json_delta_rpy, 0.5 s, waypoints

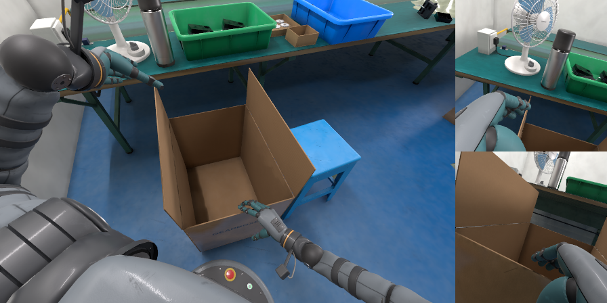R 317 55 490, -5 61 -79, 53 69 50, 96, tips 15 -12 123, 21 106 124, 4 107 125, -12 107 122, -28 103 103. L 386 389 921, 70 -23 -68, -30 -95 1, 96, tips 15 12 123, 21 -106 124, 4 -106 125, -13 -107 122, -28 -104 102. Camera 119 35 1162, 53 27 -81, 45 -89 0

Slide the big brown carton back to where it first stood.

{"right": {"position": {"x": -30.5, "y": -54.3, "z": 94.6}, "rotation": {"roll": 0.2, "pitch": 0.0, "yaw": 0.0}, "thumb": {"thumb_x": 0.0, "thumb_y": 0.0, "thumb_z": 0.3}, "index": {"index_x": 0.2, "index_y": 0.1, "index_z": -0.2}, "middle": {"middle_x": 0.0, "middle_y": 0.2, "middle_z": 0.0}, "ring": {"ring_x": 0.1, "ring_y": 0.2, "ring_z": -0.1}, "little": {"little_x": 0.0, "little_y": 1.4, "little_z": -0.2}}, "left": {"position": {"x": -0.3, "y": 0.1, "z": 0.2}, "rotation": {"roll": 0.1, "pitch": 0.0, "yaw": 0.0}}}
